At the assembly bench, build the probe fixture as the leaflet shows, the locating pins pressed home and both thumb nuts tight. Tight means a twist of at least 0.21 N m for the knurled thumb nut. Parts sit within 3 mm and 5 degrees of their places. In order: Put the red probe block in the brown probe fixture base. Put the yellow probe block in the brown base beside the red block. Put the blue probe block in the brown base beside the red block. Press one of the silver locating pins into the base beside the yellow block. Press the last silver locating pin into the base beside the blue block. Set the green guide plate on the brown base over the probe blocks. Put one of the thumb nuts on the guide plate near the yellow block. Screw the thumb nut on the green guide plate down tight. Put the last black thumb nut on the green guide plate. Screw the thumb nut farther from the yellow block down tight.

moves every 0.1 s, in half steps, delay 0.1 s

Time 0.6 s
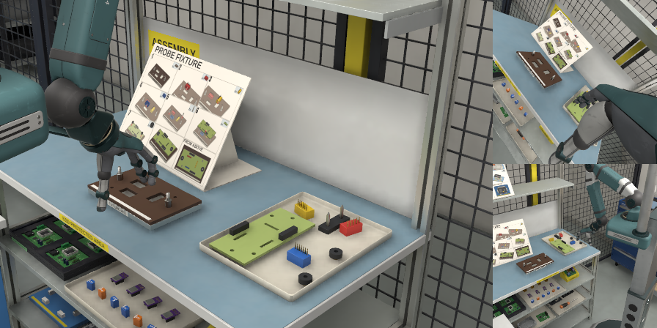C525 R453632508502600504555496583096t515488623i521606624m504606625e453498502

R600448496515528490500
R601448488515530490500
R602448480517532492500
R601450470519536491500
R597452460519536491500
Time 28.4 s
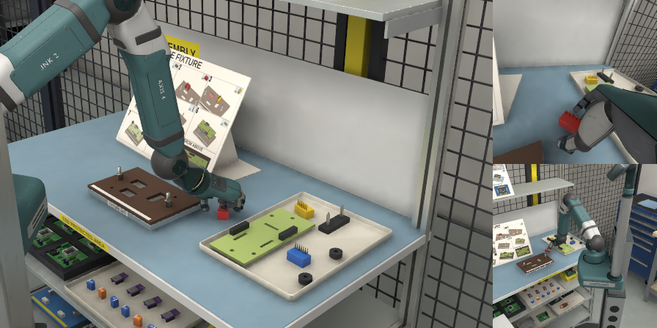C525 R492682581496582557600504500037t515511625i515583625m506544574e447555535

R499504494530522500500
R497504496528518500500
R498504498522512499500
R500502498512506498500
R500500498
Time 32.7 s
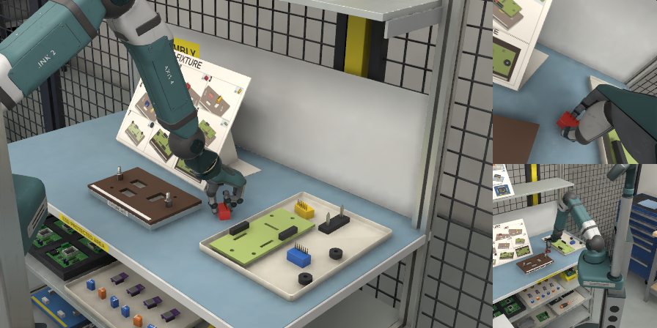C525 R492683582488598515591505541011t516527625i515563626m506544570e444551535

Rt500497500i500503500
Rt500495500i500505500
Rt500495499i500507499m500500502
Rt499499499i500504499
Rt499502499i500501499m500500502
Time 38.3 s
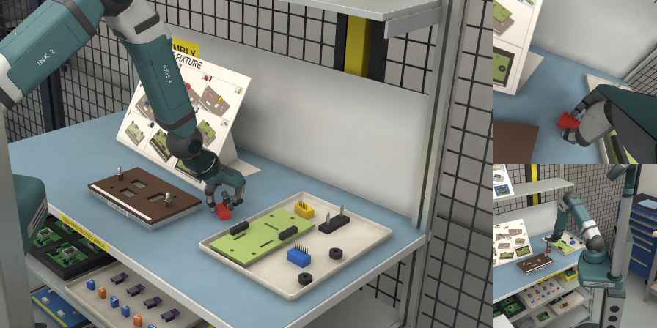C525 R492682582487597521594505534012t515528624i515566625m507544574e444550534

Rt500504500i500498500
Rt500505499i500495499m500500499
Rt501510497i502490497m500500497
Rt501515495i502485495
Rm500500497
R500492500t501515496i502485496m500500497
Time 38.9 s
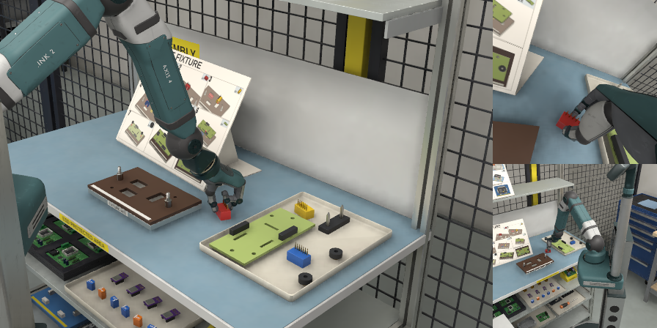C525 R492682582487597521594505534008t515531624i515564625m507544571e444550534

R500476500m500500497
R500456500m500500497
R498440500
R487436506500498500500t501515495m500500497
R468444517500494500500
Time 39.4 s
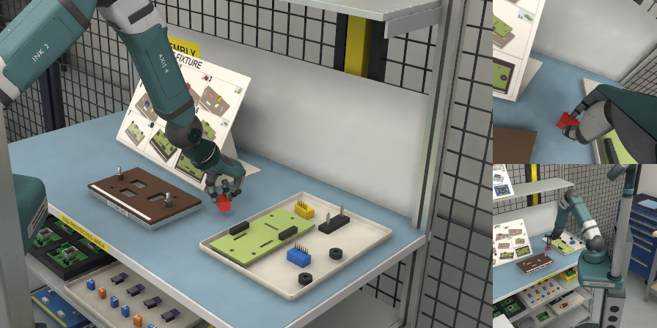C525 R492672582487597521594505534008t515531624i515564625m507544567e439542530

R442460532500488500500m500500497
R417480546500482500500
R402494554500478502500m500501498
R395500557500476502500
R395498557500476500500
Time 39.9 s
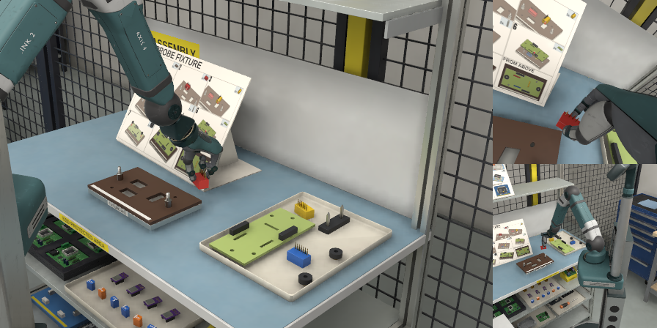C525 R474665591484597519588505547009t515531624i515564625m507545563e428537533

R393500557500474500500
R393500559500474502500
R395502557500476502500
R406510549500478502500
R427526538500484502500
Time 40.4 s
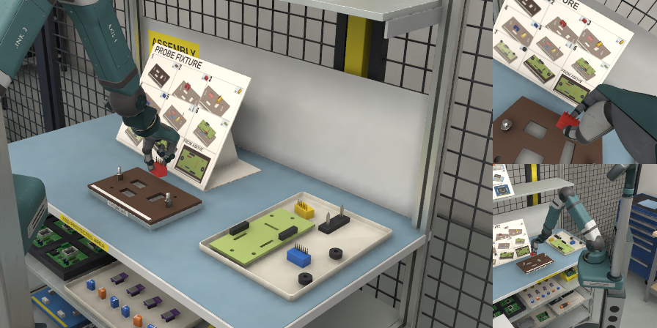C525 R450665604480597515577506564009t515531624i515564625m507545563e419536539

R455538526500490502500
R478540513
R492530503502498500500
hold
R498504500
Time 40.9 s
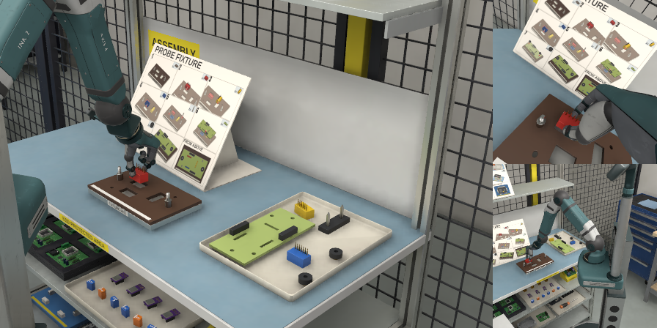C525 R440673610478597514571506570009t515531624i515564625m507545563e417542546

hold
hold
R500502498
R500506498504500499500
R500510498
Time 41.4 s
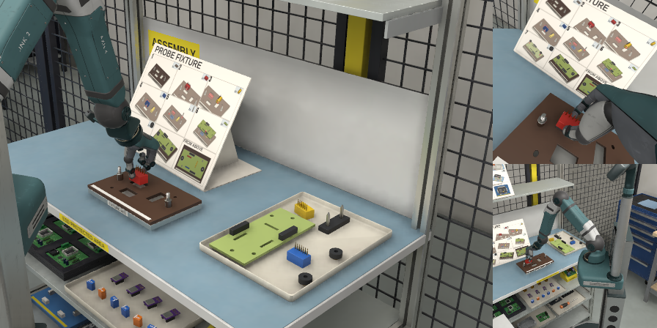C525 R440674610479597514571505570009t515531624i515564625m507545563e418542547

R502510498504500499500
R502510500
R500510500
R500510500500500500500
R500510500
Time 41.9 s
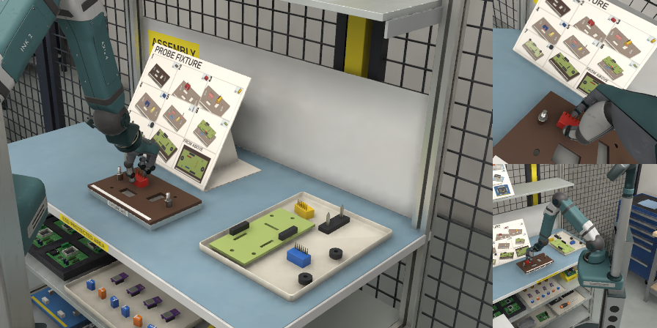C525 R440677609479596516571503570009t515531624i515564625m507545563e419545548

hold
R500504500
R500500500
hold
hold
hold
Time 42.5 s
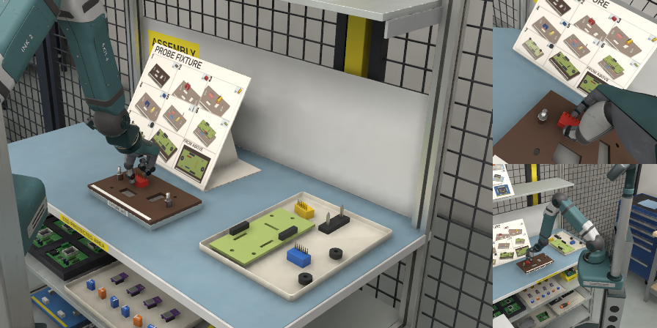C525 R440678609480596516571503570010t515530624i515565626m507545563e419545549

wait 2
Rt501509498i502491498
Rt500501500i500498500
Rt500498500i500502500
Rt500497500i500504500
Rt500497500
hold
Rt500498500m500499504
Rt500498500m499500506
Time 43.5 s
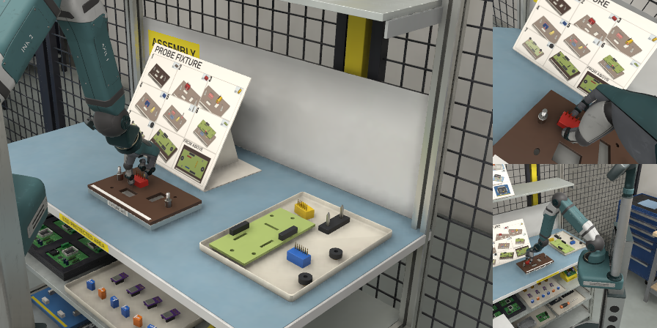C525 R440678609479596516571503570015t515527624i515569626m507545563e419545549

R500494500m499500506
R500478500m500500503
R504454497502500500500t500497500i499502500m500500502
R515426494505502495500m500500502
R533418489513504490500i500502500m500500502
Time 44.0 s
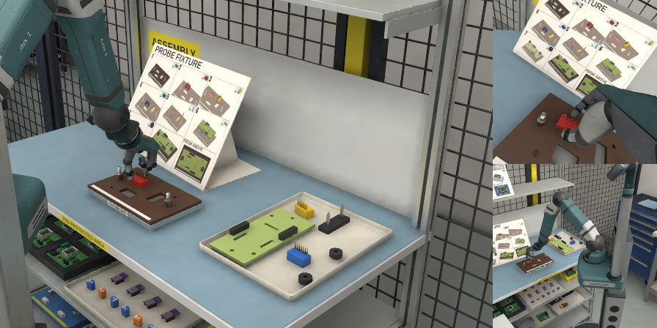C525 R440673609480596517571503570017t515525624i515570626m506544570e417542546

R556440480520506483500m500500502
R573470476525510478500m500500502
R581488475527510474500m500500502
R583494474526510472500
R583496472526512470500m500500501
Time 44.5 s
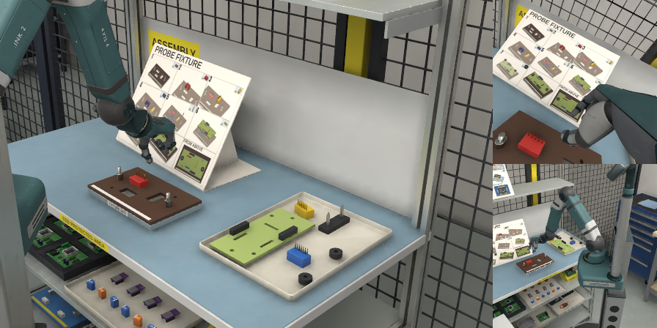C525 R455660605496594534574480564020t515523624i515572626m506544573e420536538

R589498470524512470500
R597500468518514471500
R606500467511516474500
R611500469503516479500
R615500470494514487500
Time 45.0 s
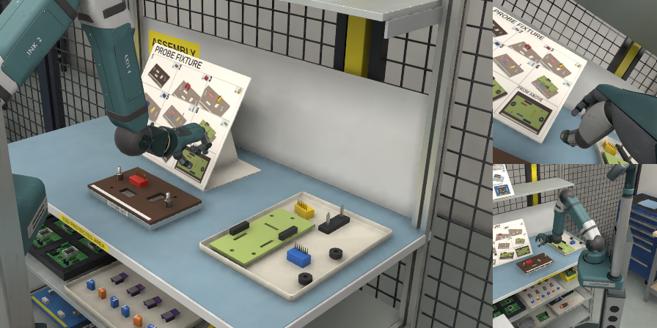C525 R482659598525584549571450549020t515523624i515572626m506544574e436545537

R615500470483514494500
R613500470476512505500
R607500473472510514500
R602502476469508521500
R594502477467506523500
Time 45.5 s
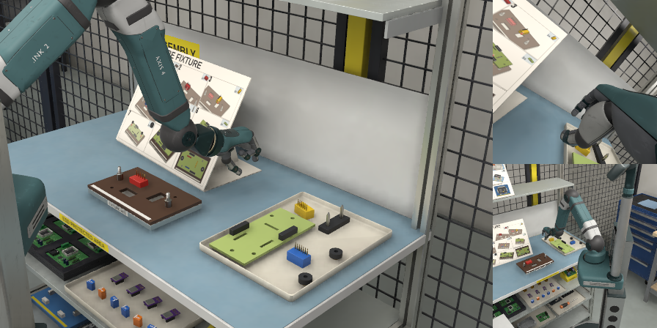C525 R510659591527591530577461550020t515523624i515572626m506544574e443546530

R588502478469504524500
R586502480471504526500
R586506480472504528500
R584516480474502528500
R570526482479500523500
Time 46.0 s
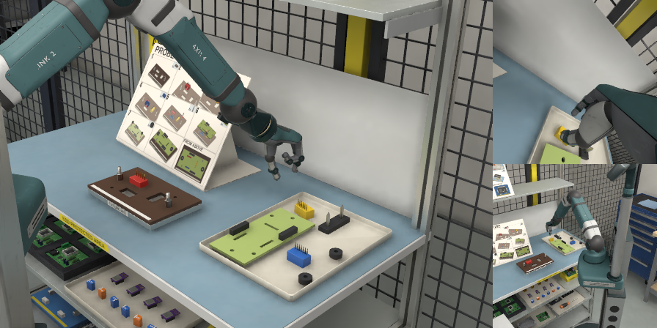C525 R532661585505600504585494553020t515523624i515572626m506544574e452555528

R541536488488500514500
R515534494
R502520498
hold
hold
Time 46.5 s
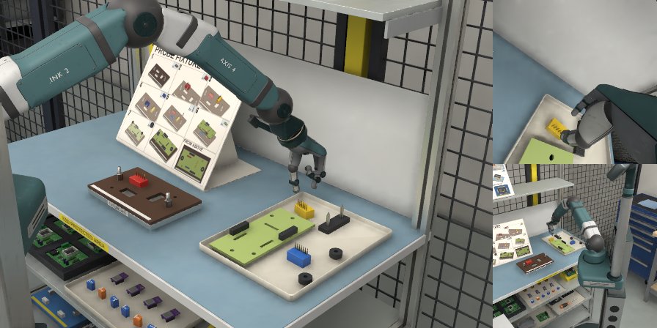C525 R539668582496600496585506552020t515523624i515572626m506544574e457563529

hold
R498514500
R498530500i500498500
R500548500t500504499i500494499
R500554500t501503500i500496500
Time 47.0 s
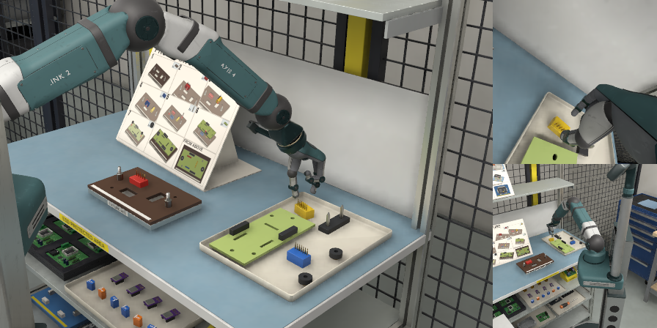C525 R539672582496600496585505552020t515523624i515571626m506544574e457564530

R500546498t500504499i500496499
R500530500t500501500i499500500
R500514500t500502500i500496499
Rt501506499i501492498m500500497
Rt500499500i500501500m500500501
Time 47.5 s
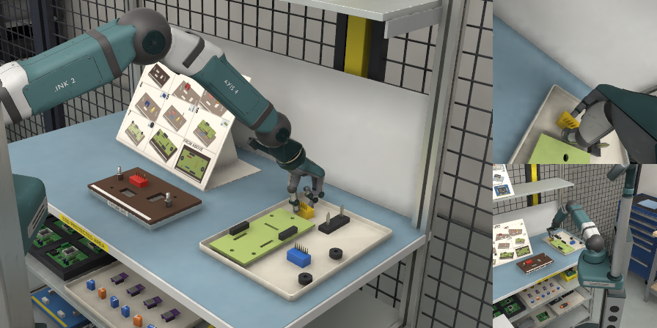C525 R539681582496600496585505552013t515527624i515565625m506544573e459571531

Rt500499501i500502501
Rt500503500i500498500m500500501
Rt501509498i501492498m500500497
Rt501512497i502488497
R500498500i501490497m500500497
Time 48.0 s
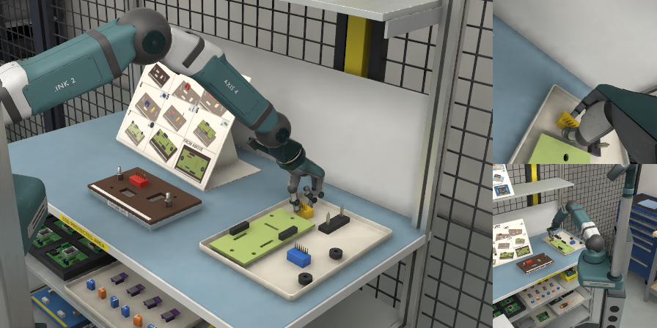C525 R539681582496600496585505552010t516529624i516564625m507544572e459571531

R500484500m500500497
R500466500m500500497
R496446501500498500500m500500497
R490436499m500500497
R464442503500496500500
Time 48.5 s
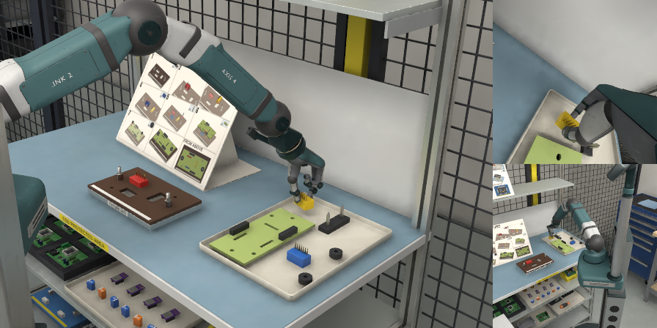C525 R538673582497600496585505553010t516529624i515563625m507544568e458566530

R436456505500494500500m500500497
R408476507500490500500
R392490507500488500500
R382500508498486502500m500501498
R382502510498486502500
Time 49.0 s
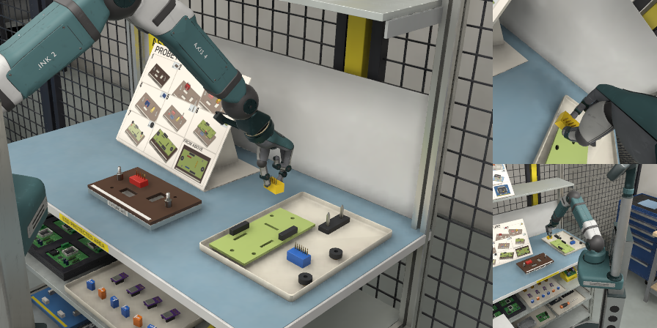C525 R518665584498600496580504559010t516529624i515563625m507544564e448551529

R394508509500486502500
R410518508500488502500
R438534507500492502500
R466544505
R486550504
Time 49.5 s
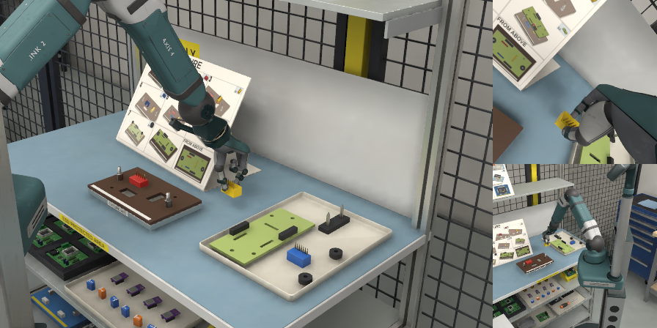C525 R496670585498600496574505567010t516529624i515563625m507545563e439544532

R496552503
R498546502
R500538500
R500522500500498500500
hold
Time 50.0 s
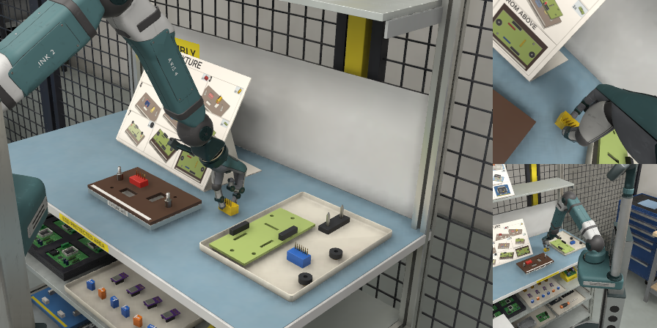C525 R495682586497600496574505567010t516529624i515563625m507545563e443551536

hold
R500502500t500509498i502492498
R500504500500502500500t499506499i501494499
R500504500504506501500t499505499i501495499
R500504498507514505500t499504499i500496499m500500501
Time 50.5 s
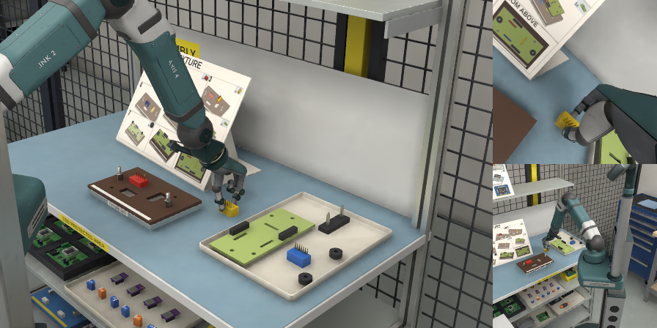C525 R495682586497600496574505567011t515529624i516563625m507545563e444552536

R501504496511522509500t500504499i500497499m500499502
R501504496516530512500t500503499i500498499m500499503
R501504496518532512500t501503500i500498500
R501504494518534512500m500500502
R503504494520534511500m500500502
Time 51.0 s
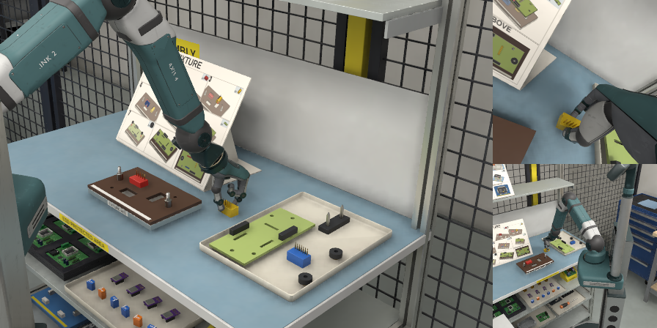C525 R495682586490599510587504549011t513528624i515564625m507544565e444552536

R501502494521532509500t502502499
R501502494521532509500m500500502
R501502494523532507500i500498499
R499504494525530507500
R499504494525528505500
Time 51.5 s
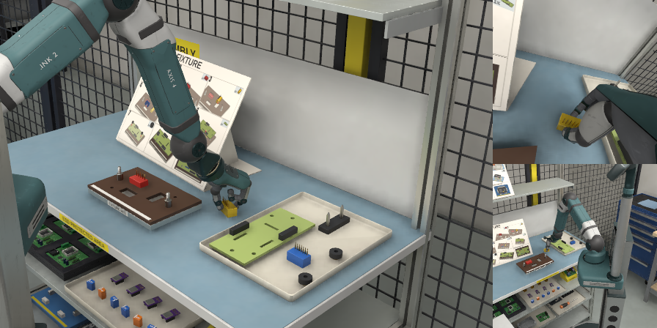C525 R495683585488594532597505523012t515528624i515565625m507544568e446553535

R499502494527528504500
R499502494529528504500t501502500m499500501
R497504494531526502500
R497504494531524502500
R497506494532522500500
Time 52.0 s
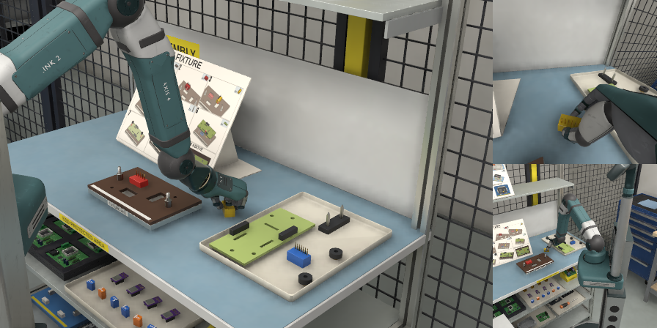C525 R495683585497581559600505498012t515528624i515565625m506544569e448557536

R499506494532520498500
R497506496526516498500
R498504498520512499500t500502500
Rt500501500i500499500
R500500500504502499500t500499500i500501500
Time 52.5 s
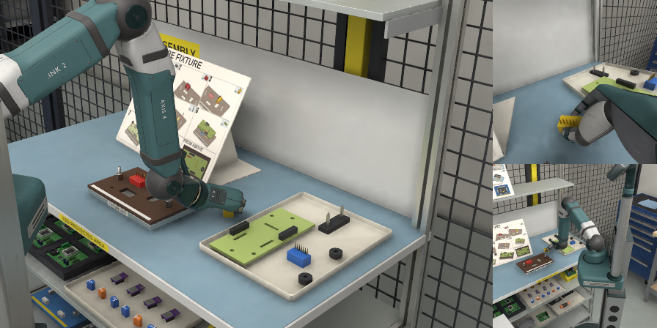C525 R495683585506567574599505487012t516528624i515565625m506544569e450562537

Rt500497500i500503500
Rt500497500i500503500
hold
Rt500498500i500502500m500500502
Ri500502500
R500500500498500500500t500494500i500506500m500500502
R500498500492496499500t500487500i500514500m500500502
R502496502484490500500m500500502
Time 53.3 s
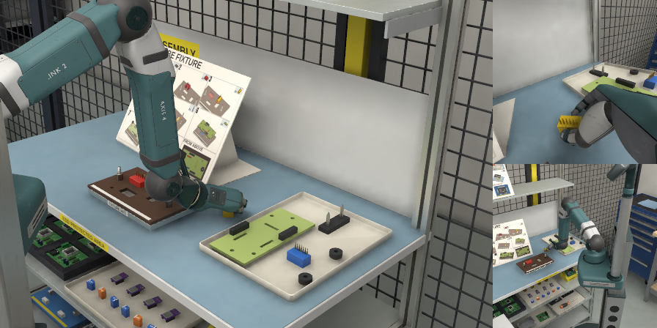C525 R495683585506567574599505487020t515523624i515571625m506544571e450562538

R503494504476486501500m500500503
R503492504470482500500
R501494504468478500500
R503494506467476498500
R503496506469474498500
